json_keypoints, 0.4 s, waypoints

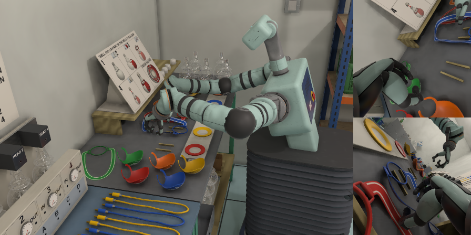R 589 116 814, 8 37 -92, -35 88 32, 22, tips 14 15 91, 13 63 91, 5 37 63. L 516 388 919, 0 0 -100, -98 21 0, 9, tips 14 -24 91, 15 -55 92, 5 -37 63. Base. Camera -48 1399 1596, 37 -80 -47, -92 -40 -5
{"right": {"points": [579.3, 71.8, 924.8, 596.7, 97.9, 807.1, 581.9, 135.0, 820.6], "thumb": [13.7, 15.2, 90.5], "index": [13.5, 63.4, 91.3], "middle": [5.1, 36.6, 62.7]}, "left": {"points": [515.9, 387.9, 1039.1, 502.3, 391.4, 919.1, 530.5, 385.2, 919.2], "thumb": [14.4, -24.2, 90.7], "index": [15.0, -54.6, 92.0], "middle": [4.8, -36.7, 62.5]}, "base": [0.0, 0.0, 0.000]}

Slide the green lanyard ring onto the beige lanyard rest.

{"right": {"points": [563.1, 70.0, 1028.9, 579.1, 67.3, 908.1, 577.0, 109.1, 914.3], "thumb": [13.7, 15.1, 90.4], "index": [13.0, 63.4, 91.5], "middle": [5.1, 36.6, 62.8]}, "left": {"points": [516.0, 387.8, 1039.1, 502.3, 391.4, 919.1, 530.7, 385.2, 919.1], "thumb": [14.5, -24.0, 90.8], "index": [14.5, -54.2, 91.9], "middle": [4.7, -36.7, 62.7]}, "base": [-0.1, -0.1, 0.000]}
